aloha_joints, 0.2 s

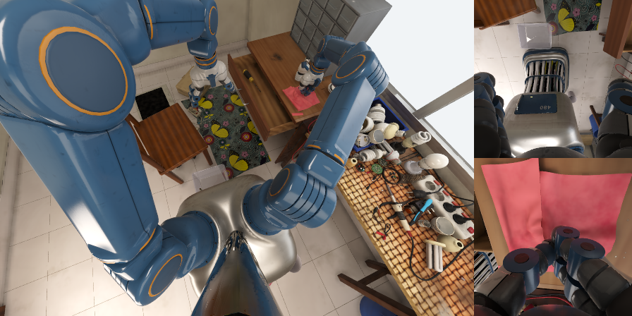R joints 50 57 21 52 -33 66 62, 481 -566 181, 0 7 -100, 0 -100 -7, 0, tips 0 -3 115, 16 7 119, -16 7 119. L joints -47 42 -15 87 -7 64 128, 439 -89 387, 0 0 -100, 0 -100 0, 115, tips 0 72 116, 15 -71 117, -15 -71 117. Torso joints 119. Camera 33 -21 812, 34 -13 -93, -36 -93 0
[-0.815, 0.731, -0.262, 1.519, -0.126, 1.114, 2.238, 1.00, 0.000, 0.072, 0.116, 0.015, -0.071, 0.117, -0.015, -0.071, 0.117, 0.871, 0.993, 0.366, 0.900, -0.577, 1.150, 1.083, 0.00, 0.000, -0.003, 0.115, 0.016, 0.007, 0.119, -0.016, 0.007, 0.119, 0.119]

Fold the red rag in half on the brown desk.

[-0.815, 0.731, -0.262, 1.518, -0.126, 1.114, 2.238, 1.00, 0.000, 0.072, 0.116, 0.015, -0.071, 0.117, -0.015, -0.071, 0.117, 0.851, 1.000, 0.317, 0.876, -0.628, 1.105, 1.099, 0.00, 0.000, -0.002, 0.113, 0.015, 0.004, 0.118, -0.016, 0.004, 0.118, 0.119]
